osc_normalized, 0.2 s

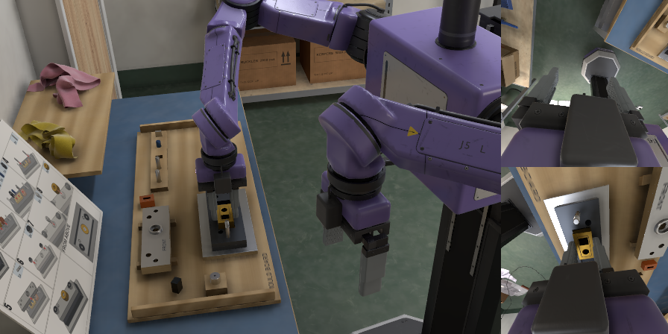R 461 -125 67, 0 0 -100, 98 -22 0, 32. L 401 286 269, 0 0 -100, 0 -100 0, 94. Base. Camera 707 806 837, -26 -78 -57, -94 35 -5

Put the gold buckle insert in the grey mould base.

[0.000, 0.000, 0.000, 0.000, 0.000, 0.000, 0.54, 0.000, 0.000, 0.000, 0.000, 0.000, 0.000, -1.00, 0.000, 0.000, 0.000]
